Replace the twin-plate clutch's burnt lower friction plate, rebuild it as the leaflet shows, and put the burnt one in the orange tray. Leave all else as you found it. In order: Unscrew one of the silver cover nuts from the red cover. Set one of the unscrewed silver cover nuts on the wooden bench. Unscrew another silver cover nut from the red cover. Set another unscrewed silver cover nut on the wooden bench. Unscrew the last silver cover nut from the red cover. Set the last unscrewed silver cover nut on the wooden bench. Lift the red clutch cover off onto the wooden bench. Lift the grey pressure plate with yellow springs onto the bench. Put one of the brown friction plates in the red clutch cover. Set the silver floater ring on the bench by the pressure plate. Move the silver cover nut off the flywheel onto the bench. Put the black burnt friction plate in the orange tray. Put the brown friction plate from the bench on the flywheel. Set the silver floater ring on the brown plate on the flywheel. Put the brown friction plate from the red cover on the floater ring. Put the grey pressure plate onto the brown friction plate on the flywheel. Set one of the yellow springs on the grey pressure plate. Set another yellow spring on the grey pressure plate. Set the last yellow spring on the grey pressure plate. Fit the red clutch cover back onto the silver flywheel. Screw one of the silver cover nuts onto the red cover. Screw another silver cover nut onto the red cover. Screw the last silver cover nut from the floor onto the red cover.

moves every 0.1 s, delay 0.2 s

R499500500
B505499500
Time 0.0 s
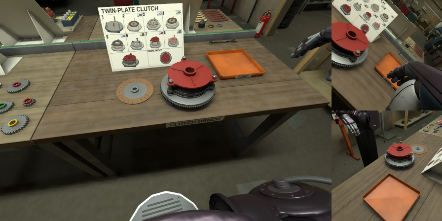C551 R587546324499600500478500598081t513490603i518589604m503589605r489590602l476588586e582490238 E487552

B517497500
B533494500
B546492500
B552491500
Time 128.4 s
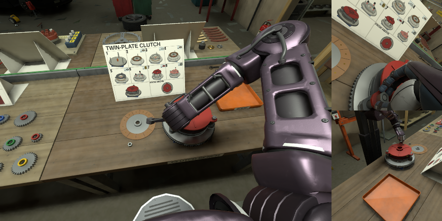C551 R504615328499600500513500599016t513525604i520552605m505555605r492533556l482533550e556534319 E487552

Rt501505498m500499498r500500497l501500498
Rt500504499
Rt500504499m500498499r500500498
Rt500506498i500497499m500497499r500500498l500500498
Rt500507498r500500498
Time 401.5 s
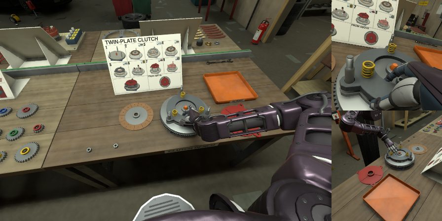C551 R517627336458589517528495596065t520524607i519574606m504629586r486617587l466605570e589562298 E487552

R500493502500500501500l501499501
R500493502t502519496l500498502
R500493502499500500500t504519496
R500493502
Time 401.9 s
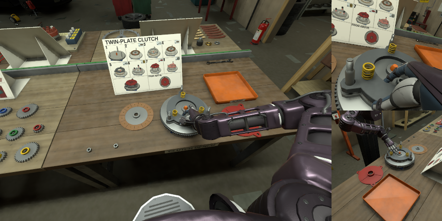C551 R516626336457589515528498596064t516524607i519574606m504629586r486617587l468605570e590561298 E487552

hold
R500494502501501501500
hold
Rt503518496
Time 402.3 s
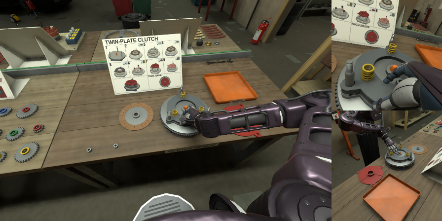C551 R516625336457589513528499596064t516525607i519573606m504629586r486617587l468603571e590560298 E487552

Rt500513496
Rt499514496
R500498502t498514496i500495500
R500496502t497514496
Rt495514496
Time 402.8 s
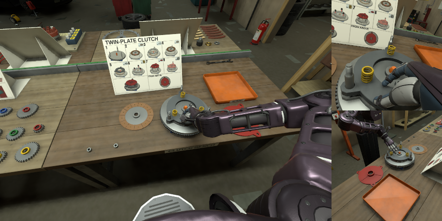C551 R517624336456589514528499596054t518531606i519567607m504629586r486617587l468603571e591559298 E487552

Rt494514496
Rt500506498
Rt505501500
R498499499t506500500
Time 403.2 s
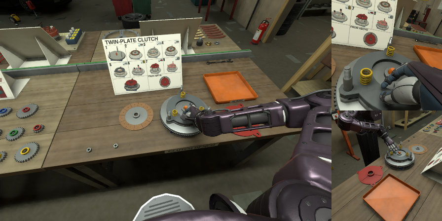C551 R517623336456589514529499596039t513545602i519562607m504629586r486617587l468603571e591559297 E487552

hold
Rt499499500i499511499
Rt495486502i499513499
Rt497488501
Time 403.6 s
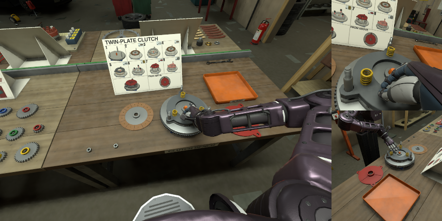C551 R517623336456589514529499596040t518544602i519565607m504629586r486617587l468603571e591559297 E487552

Rt499482503i499504499
Rt500479502
Rt499478502
Rt498482500
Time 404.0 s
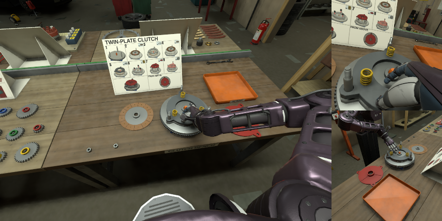C551 R517623336456589514529499596064t515525606i518575605m504629586r486617587l468603571e591559297 E487552

Rt498485498
hold
Rt499493498
hold
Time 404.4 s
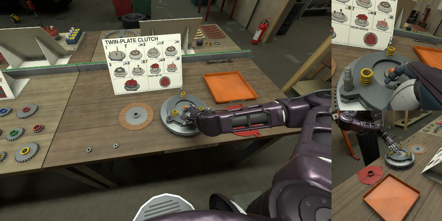C551 R517623336456589514529499596081t513505605i518575605m504629586r486617587l468603571e591559297 E487552

Rt500498500
hold
Rt501497500
R499500501498500496500t502497500
R498500504495500492500t502497500
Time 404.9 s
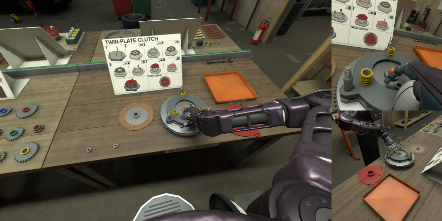C551 R517623336456589514529499596081t513500604i518575605m504629586r486617587l468603571e591559297 E487552

R498500504495499492500t501498500e491491511
Rt499498500
Rt498499500
Rt498500500
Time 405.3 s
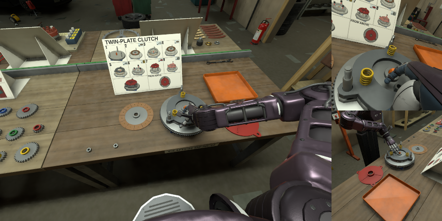C551 R517623337464593509528502596081t515497604i518575605m504629586r486617587l468603571e588557300 E487552

R499499499
R498500499
R499504499502500500500
R499507499
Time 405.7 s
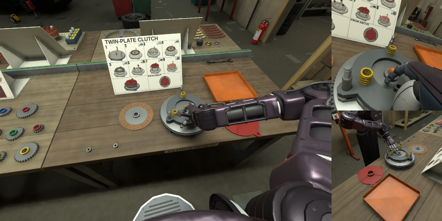C551 R517623337464593509528502596081t513497604i518575605m504629586r486617587l468603571e588556301 E487552

R499507499503500500500
R499505499503500501500
R499503499
hold
